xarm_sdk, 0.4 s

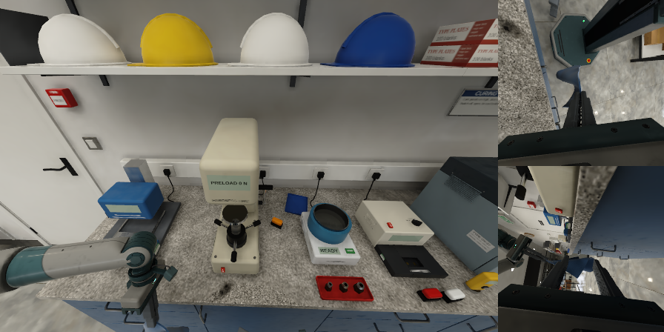R 287 31 831, 37 92 -10, -4 -10 -99, 60. L 288 302 982, -34 0 -94, -94 0 34, 3. Camera 142 4 1658, 83 2 -56, 3 -100 0
right.set_servo_cartesian([287.5, 31.2, 831.1, -95.9, 0.0, -22.0])
right.set_gripper_position(398)
left.set_servo_cartesian([287.7, 301.9, 981.7, 160.1, 0.1, -90.1])
left.set_gripper_position(21)

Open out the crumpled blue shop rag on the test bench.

right.set_servo_cartesian([287.5, 31.3, 831.2, -95.9, -0.1, -22.0])
left.set_servo_cartesian([287.5, 302.1, 981.7, 160.0, 0.1, -90.0])
left.set_gripper_position(0)
